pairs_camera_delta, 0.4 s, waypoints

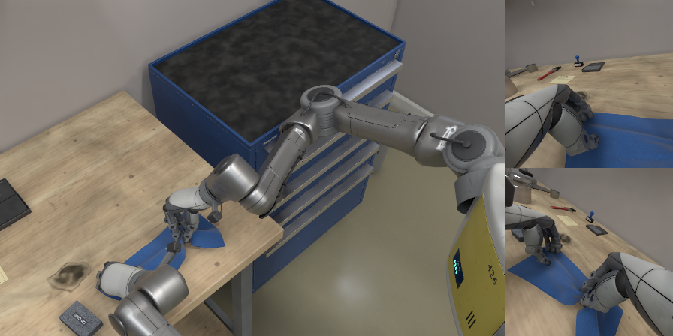R -165 156 1211, -10 78 62, -94 -28 20, 0, tips 17 40 135, 26 55 136, 6 56 136, -11 52 131. L -275 244 1166, -4 28 96, 98 21 -2, 31, tips 15 -28 133, 24 -75 135, 7 -77 135, -10 -76 131. Camera 1964, 1 -65 -76

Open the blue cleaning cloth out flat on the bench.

R: position x=+4 y=-2 z=+0 rotation rx=+0.1 ry=+0.1 rz=-0.1 grip=+1 thumb thumb_x=+1 thumb_y=+7 thumb_z=-2 index index_x=-2 index_y=-6 index_z=-2 middle middle_x=+0 middle_y=-2 middle_z=-1 ring ring_x=+0 ring_y=+0 ring_z=+0 | L: position x=+0 y=+5 z=+3 rotation rx=+0.0 ry=+0.3 rz=-0.5 grip=+2 thumb thumb_x=-1 thumb_y=+2 thumb_z=+1 index index_x=+0 index_y=+0 index_z=+0 middle middle_x=+0 middle_y=+1 middle_z=+0 ring ring_x=-1 ring_y=+5 ring_z=+0
